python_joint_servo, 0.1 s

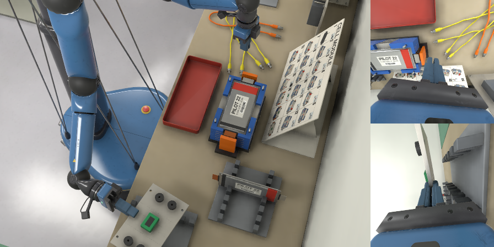R joints 78 0 60 -75 67 -33, 356 -565 95, 97 -26 1, 1 0 -100, 8. L joints -14 19 96 0 -113 -1, 536 99 198, 5 -1 -100, 27 96 0, 4. Torso joints 802. Base. Camera 704 -1035 1677, -16 46 -87, 95 31 -2
right.servo_j([1.366, 0.007, 1.045, -1.313, 1.173, -0.573])
right.gripper.move(0.008)
left.servo_j([-0.250, 0.340, 1.681, -0.001, -1.968, -0.024])
left.gripper.move(0.004)
torso.move(0.802)
base.move(0.000, 0.000, 0.000)

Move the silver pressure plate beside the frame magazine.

right.servo_j([1.451, 0.017, 0.954, -1.318, 1.270, -0.643])
right.gripper.move(0.000)
left.servo_j([-0.248, 0.338, 1.683, -0.001, -1.968, -0.025])
left.gripper.move(0.007)
